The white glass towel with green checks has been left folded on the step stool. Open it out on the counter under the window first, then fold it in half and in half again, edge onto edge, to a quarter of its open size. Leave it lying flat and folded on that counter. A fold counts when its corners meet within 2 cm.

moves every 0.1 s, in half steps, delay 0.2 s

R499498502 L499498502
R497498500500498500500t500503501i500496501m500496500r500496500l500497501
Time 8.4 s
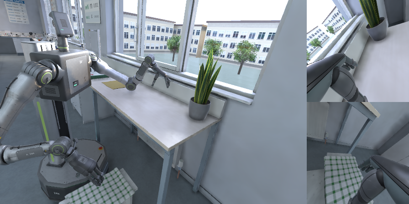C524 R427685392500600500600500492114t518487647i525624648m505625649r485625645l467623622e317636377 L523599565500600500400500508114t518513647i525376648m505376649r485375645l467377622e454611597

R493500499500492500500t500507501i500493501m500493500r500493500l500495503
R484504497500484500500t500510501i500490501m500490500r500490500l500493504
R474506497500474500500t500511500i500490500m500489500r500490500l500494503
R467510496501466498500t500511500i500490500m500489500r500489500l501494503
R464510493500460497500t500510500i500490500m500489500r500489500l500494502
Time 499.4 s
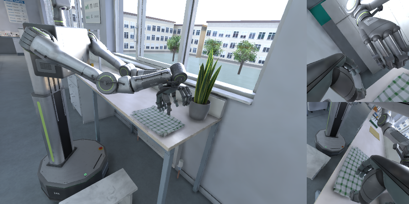C524 R524595434520598493449517584052t518521648i525591649m505591649r485591645l467594630e450555421 L550593458525588459453548574052t518479648i525409649m505409649r485409645l468407630e452566540

R483500514500512500500t499507500i500492500m500493500r500493500l500493500 L481500523504504501500t500492500i500507500m500507500r500507500l500507500
R470504527501522498500t500510500i500495500m500490500r500490500 L467504540507506504500t500495500i500510500m500510500r500510500l500510500
R457508539504530498500t500504500i500494500m500495500r500495500l501495500 L455506557512508505500t500495500i500505500m500504500r500505500l500505500
R445510548508536499500t500503500i500495500m500496500r500496500l501495500 L443512572516508506500t500496500i500505500m500504500r500505500l500504500
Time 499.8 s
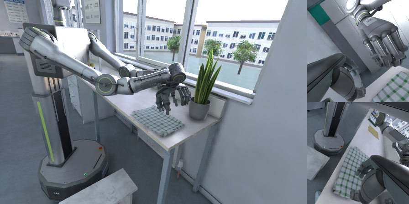C524 R523595435520598492453517586042t518525648i525585649m505586649r485586645l467589630e449558420 L549593460525588460454547575043t518474648i525414649m505414649r485414645l468412630e451568541

R436510551511540499500t500503500i500496500m500498500r500498500l500496500 L438510581519508508500t500499499i500501500m500499500r500502500
R431510554514540502500t501508499i500496499m500497499 L434514585521504509500t500491498i500506499m500503500
R425510555516540503500t500499500i500499500m500499500 L434514588522502511500t500499500i500501500m500501500
R424510557518540507500t500499500 L433516590522498511500t500495500i500502500
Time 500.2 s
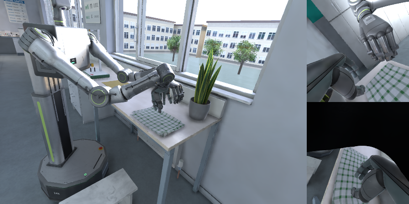C524 R513597443519598492473513595032t518530648i525580649m505580649r485581645l467583630e441572418 L539595473520593468455538581034t518470648i525420649m505418649r485419645l467417630e447578546

R426512558518538510500t499498500i500501500 L434516591522498511500t501487497i500506499m500504499
R427518562515538513500t500501500 L435518587521498509500t500501500i500499500m500501500
R432524566514538514500 L438520584519500511500
R436530567513538519500 L440520578517502511500
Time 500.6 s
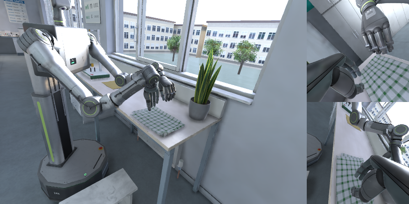C524 R500599453514599497497503600030t518531648i525579649m505580649r485580645l467583630e430587418 L527598489515597480453525584020t519460646i525425648m505421648r485420645l468417630e441588552

R441532568513536519500 L443520575514504512500
R442532566512536520500 L444518570512506510500
R443530565512536520500 L444518568511506509500
R444528560513538519500 L442516566511508509500
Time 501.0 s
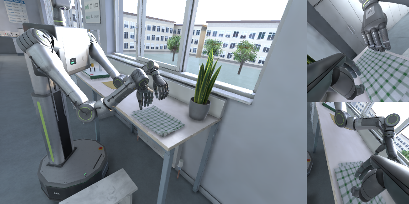C524 R489605465503600503520497598030t518532648i525579649m505580649r485580645l467583630e421599424 L517602502510599489452514587030t518468648i525421649m505421649r485420645l468417630e436595557

R446526559513538519500 L443516565511508509500
R450522554513536516500 L447516560512506510500
R455518551513532516500 L452514554511504509500
R465514539511524512500 L463512542509504508500
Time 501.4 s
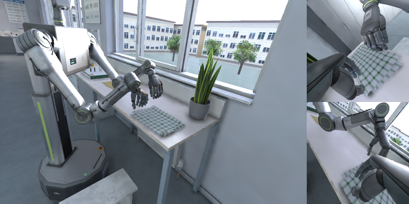C524 R478610476493599511543493590030t518532648i525579649m505580649r485580645l467583630e411608434 L507606514505600495455507589030t518468648i525421649m505421649r485420645l468417630e431600564

R475510526508516509500 L473506529
R486504514503510505500 L484504516
R492500506
hold
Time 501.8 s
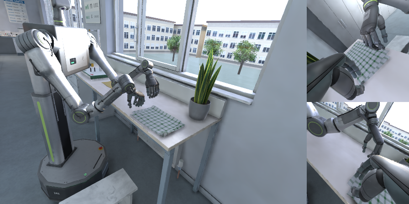C524 R473613483488598518556492582030t518532648i525579649m505580649r485580645l467583630e403614442 L500608522501600499457501590030t518468648i525421649m505421649r485420645l468417630e429603568

hold
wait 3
R498500499 L498498499
R500500497 L500498497
hold
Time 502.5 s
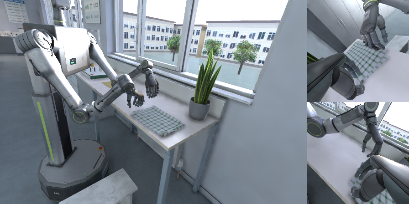C524 R472613483488598518557492582030t518532648i525579649m505580649r485580645l467583630e402614443 L500608522501600500457501590030t518468648i525421649m505421649r485420645l468417630e428604569

hold
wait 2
Rt500499501i500502501
Rt500491502i499512503m500492496r500495498l501499500
Rt499475503i496527503m501475474r501479484l504486495
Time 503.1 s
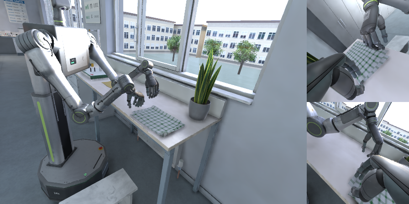C524 R472613483488598518557492582030t518532648i525579649m505580649r485580645l467583630e402614442 L500608522501600500457501590030t518468648i525421649m505421649r485420645l468417630e428603568

Rt500464500i494533500m502472454r502468461l507468478
Rt500465497i494532496m501483449r503475448l508465456
Ri498520495r502488456l506480453
Ri498510497m501502487l502495465
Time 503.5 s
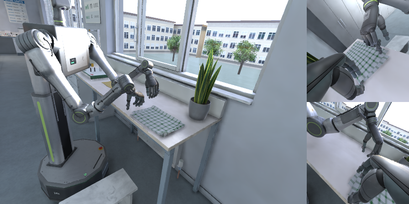C524 R472613483488598518557492582060t517503650i521610652m506552613r487552617l470557617e402614442 L500608521501600500457501590030t518468648i525421649m505421649r485420645l468417630e428603568

Rt500496499i499503499m500500495r500500493l500501483
Rm500500497r500500497
Rr500500497l500500498
Rl500500498
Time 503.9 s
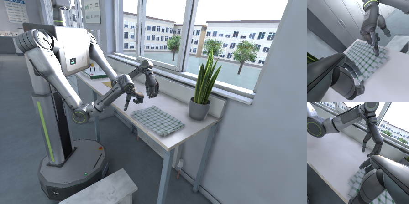C524 R472613483488598518557492582083t518487647i518625648m507552590r488547583l475547573e402614442 L500608521501600500457501590030t518468648i525421649m505421649r485420645l468417630e428603568

Rt501501500i500495501r500501497
R500502500502502501500t500504501i500491501
R501506498505508504500t500507501i500489501
R503512497508518506500t500510501i500489501
R505518494511526509500t500511500i500490500
R506522492512532510500t500511500i500489500
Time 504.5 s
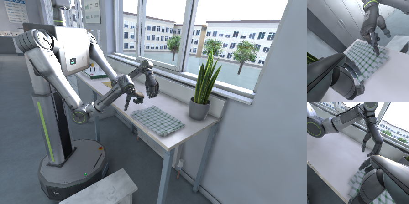C524 R473613483487597519558492581075t518490648i518615649m507552588r488548579l475547571e402614442 L500608522501600500457501590030t518468648i525421649m505421649r485420645l468417630e428603568

R506524492514534512500t500511500i500489500
R505524494514532512500t500511500i500489500
R505522494514528509500t500511500i500489500
R503520497508520506500t500511500i500489500
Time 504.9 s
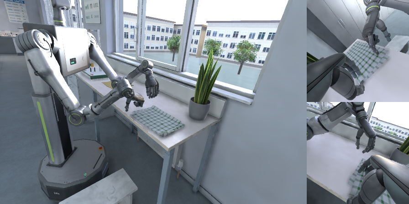C524 R474617482485595529572491569054t518504648i518602649m507552588r488548579l475547571e397617440 L500608521501600500457501590030t518468648i525421649m505421649r485420645l468417630e428603568

R501518498505512504500t500511500i500489500
R499516502t500510500i500489500
R499516502t500510500i500489500
R497514500t500510500i500495500
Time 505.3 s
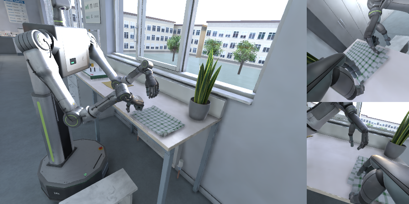C524 R475621482484592536581491557034t518518648i518588649m507552588r488548579l475547571e393619439 L500608521501600500457501590030t518468648i525421649m505421649r485420645l468417630e428603568

R498510499t500510500i500496500
R498506499t500505499i500492498m500500499r500500499
Rt500499500i499499500m500500501
Rt500501500i499500500m500500501
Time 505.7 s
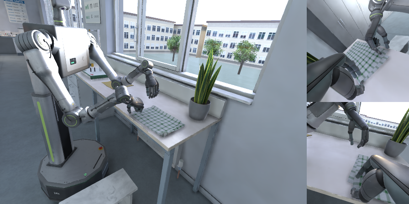C524 R475624482484592537582491557018t518530648i518579649m507552588r488548579l475547571e391619440 L500608522501600500457501590030t518468648i525421649m505421649r485420645l468417630e428603568

Rt500505499i500496499m500500501
Rt502520495i503482494m500500496r500501497l500500498
Rt500501500i500501500m500500499r500501500l500500501
Rr500500501l500500501
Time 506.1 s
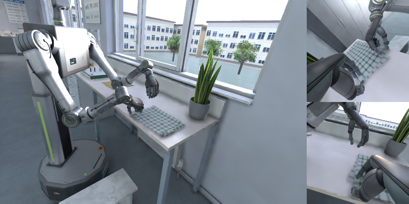C524 R475624481484592537582491557013t518533648i518576649m507552589r488547579l475547570e391619440 L500608521501600500457501590030t518468648i525421649m505421649r485420645l468417630e428603568

Rt499491503m500500502
hold
hold
hold
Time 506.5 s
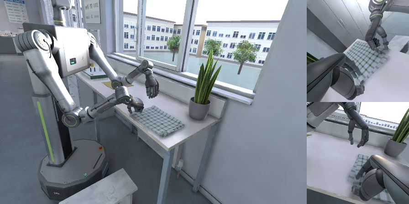C524 R475624481484592537582491557011t518535648i518576649m507552588r489548579l475547571e391619440 L500608521501600500457501590030t518468648i525421649m505421649r485420645l468417630e428603568

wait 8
R497500503501500496500
R497502503502500494500
R497504503504500493500
R497504503505500494500
hold
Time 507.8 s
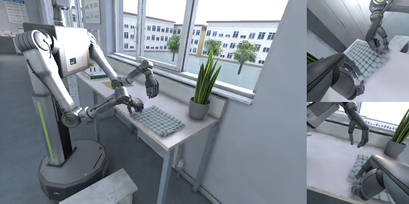C524 R475625482486592537582489557012t518534648i518576649m508552588r489548579l475547571e390620440 L500608521501600500457501590030t518468648i525421649m505421649r485420645l468417630e428603568

hold
hold
R497500500
R497502500
hold
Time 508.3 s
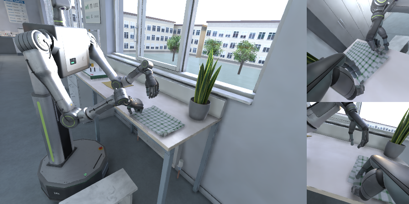C524 R475625482488591539581486557012t518534648i518576649m508552588r489548579l475547571e388620440 L500608521501600500457501590030t518468648i525421649m505421649r485420645l468417630e428603568

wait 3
R499500502
hold
hold
R498500499
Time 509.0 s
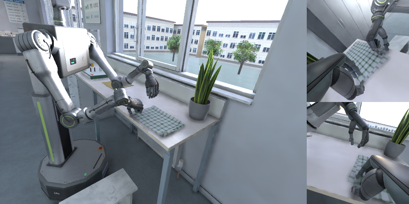C524 R475626482488591539581486557012t518534648i518576649m508552588r489548579l475547571e388621440 L500608521501600500457501590030t518468648i525421649m505421649r485420645l468417630e428603568

hold
hold
R497500500
hold
hold
R499500502
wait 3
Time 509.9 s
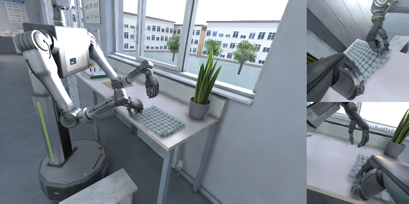C524 R475627482488591539581486557012t518534648i518576649m508552588r489548579l475547571e387621440 L500608521501600500457501590030t518468648i525421649m505421649r485420645l468417630e428603568

R497500500
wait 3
R499502502494500508500
R502504501491500514500
R502502504491500514500t500499500
hold
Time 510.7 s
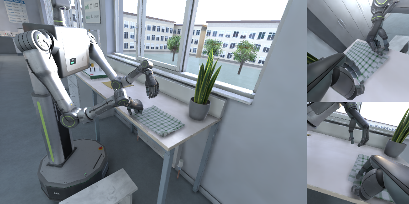C524 R475627482486592538582489557011t518535648i518576649m508552588r489548579l475547571e388621440 L500608521501600500457501590030t518468648i525421649m505421649r485420645l468417630e428603568

Rt499498500
hold
Rt499498500 L497498500
hold
Rt500501500
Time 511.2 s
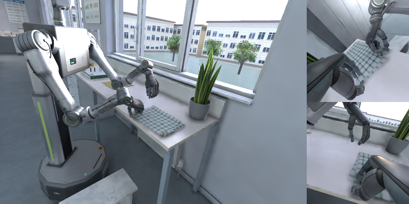C524 R475627482482592535582494557012t518534648i518576649m508552588r489548579l475547571e391619442 L500608521501600500457501590030t518468648i525421649m505421649r485420645l468417630e428603568

R500500500t500504500i500497500
R503500503
R505500504t500504500i500496500
R506498505t499504500i500496500
R506498505t499504500i500496500
R505498507t499504500i500496500
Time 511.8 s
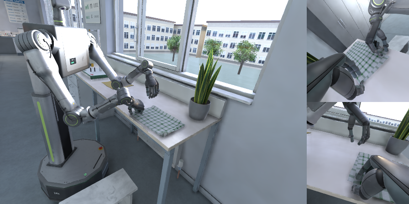C524 R476627482482592535582494557007t519538648i518574649m508552588r489548579l475547571e392619442 L500608521501600500457501590030t518468648i525421649m505421649r485420645l468417630e428603568

R503500505t500504500i501496500
R503500505t500504500i501496500
Rt500505500i501496500
Rt500505500i500496500
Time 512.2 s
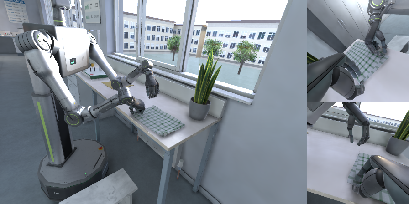C524 R477627483482592535582494557001t518541648i519569649m508552588r489548579l475547571e393619443 L500608521501600500457501590030t518468648i525421649m505421649r485420645l468417630e428603568

Rt499505500i500496500
R499498502t499506500i500496500
Rt499506500i500495500
Rt500507499i501495499
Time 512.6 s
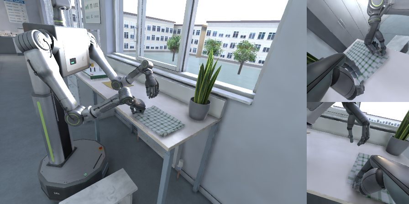C524 R477627484482592535582494557000t519546648i519565649m508552588r489548579l475547571e393619443 L500608521501600500457501590030t518468648i525421649m505421649r485420645l468417630e428603568

R500500500t500507499i501494498
Rt501517494i503485495m500500498r500500498l500500499
Rt503529489i505475489m500500496r500500496l500500497
Rt504542481i507464481l501500497
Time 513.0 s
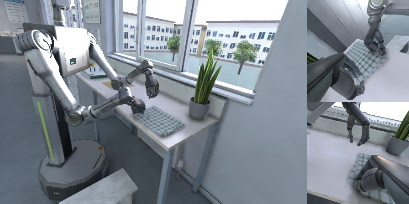C524 R477627484482592535582494557000t518548649i520561649m507552588r489548579l475547571e393619443 L500608521501600500457501590030t518468648i525421649m505421649r485420645l468417630e428603568

Rt505547477i508460476m500500496r500500496l501501497
R497496500m500500496r500500497l501501497
R497490500m500500496r500500497
R497484500m500500496r500500497l500500497
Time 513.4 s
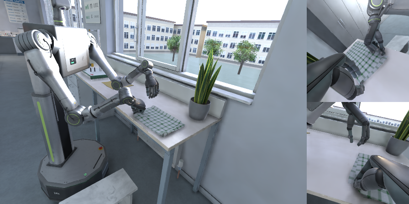C524 R477627484482592535582494557000t517550649i520560649m508552584r489548575l475547568e393619443 L500608522501600500457501590030t518468648i525421649m505421649r485420645l468417630e428603568

R499478502t506539482i507465481m500500496r500501497l500500497
R499474502t505531487i505472487r499501497
R499474502t504526490i504477490m500500497r499501497l500501497
R498478499t505530488i505473488m500501497r499501497
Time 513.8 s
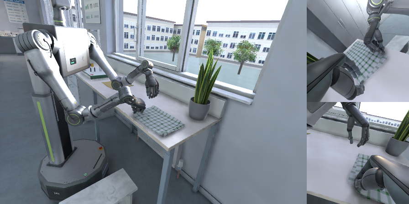C524 R477625484482592535582494557000t516550649i520560649m508552579r489548571l475548564e394618443 L500608521501600500457501590030t518468648i525421649m505421649r485420645l468417630e428603568

R498482499t505534485i506469484l500501498
Rt501503499i499500500m500501499r500502499l500501499
Rt502500499m500499505r500500503l501499503
Ri500499500m500499508r500499507l501498506
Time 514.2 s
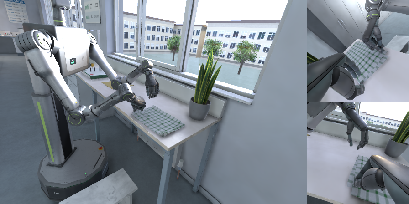C524 R477622484482592535582494557000t516550649i520561649m508553575r488549568l474549561e396617442 L500608521501600500457501590030t518468648i525421649m505421649r485420645l468417630e428603568

Rm500499509r500499508l501498507
Rt503516495i503485495m500501500r500501500l500501500
Rt503517494m500500496r500501497l501501497
Rt501510497i501491497m500500496l501501497
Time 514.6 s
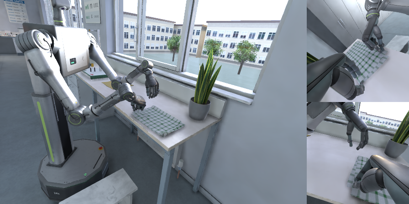C524 R477621484482592535582494557000t517548649i520563650m508552582r488548574l475547566e396617442 L500608521501600500457501590030t518468648i525421649m505421649r485420645l468417630e428603568

Rt501501499i499501500m500500497r500501497l500501497
Rm500500502r500500501l500500501
Rt501501499m500500505r500499504l500499504
Rt501503499m500500507r500498506l500498506
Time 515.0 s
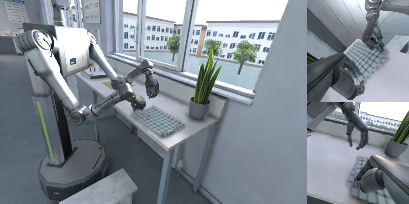C524 R477621484482592535582494557000t517548649i520561649m508552579r488549570l475548564e396617442 L500608521501600500457501590030t518468648i525421649m505421649r485420645l468417630e428603568

Rt501504499i501500500m500500506r500499505
hold
Rl501500501
Ri500501500
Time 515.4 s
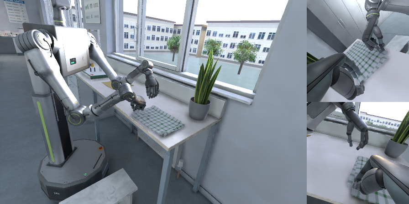C524 R477621484482592535582494557000t517546649i520560649m508552585r488548576l474547568e396617442 L500608521501600500457501590030t518468648i525421649m505421649r485420645l468417630e428603568

Ri499501500r500500501
Rt500503499i499502500m500500501l500500501
Ri499503501r500500501
Rt501503499m500500501r500500501
Rt501504498i500501500
Rt501509497i501493497m500500499r500500499l500500499
R497498503500498500500t503524490i504477490m500500497r500500497l500500497 L501502493497502500500
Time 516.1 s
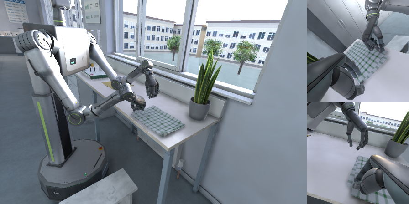C524 R477621484482592535582494557000t517547648i520562650m508552587r488548578l475547570e396617442 L500608521501600500457501590030t518468648i525421649m505421649r485420645l468417630e428603568

R496498507502496501500t503522491i504479491m500500496r500500496l501501497 L504510483494502498500
R497500513506494502500t502512496i503489496m500500496l501501497 L507520467487502494500
R494500516507492504500t502503499i502498499m500500496r500500497l501501497 L510528454481502492500
R493502520509488505500t502502499i502499500m500500496r500500497 L512534445478502489500
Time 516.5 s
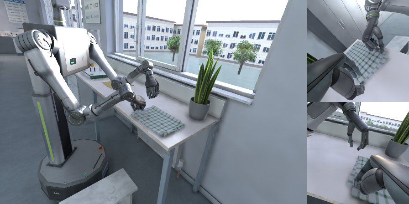C524 R477621484481592535581494558000t516550647i520561649m508552585r488548575l474547568e396617442 L501609520501600498458502591030t518468648i525421649m505421649r485420645l468417630e428603568

R493502520509488505500t501502499m500500496r500500497l500500497 L513536441478504489500
R495504519509488505500r499501498l500500499 L512536445479504491500
R494506516507490504500i500497499m500501500 L512536455481502492500
R495512512505494504500m500500501r500501500l500500501 L507536470487502494500
